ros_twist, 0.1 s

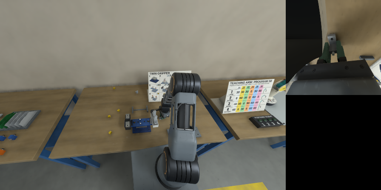R 428 -97 29, -1 0 -100, 99 12 -1, 19. Base. Head -10 46. Camera 19 152 763, 68 -12 -72, -17 -98 0

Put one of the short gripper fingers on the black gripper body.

twist: {linear: {x: 0.001, y: 0.005, z: 0.079}, angular: {x: 0.00, y: 0.00, z: 0.09}}
gripper: {position: 0.000}
cmd_vel: {linear: {x: 0.000, y: 0.000}, angular: {z: 0.00}}
head: {pan: 0.00, tilt: 0.00}
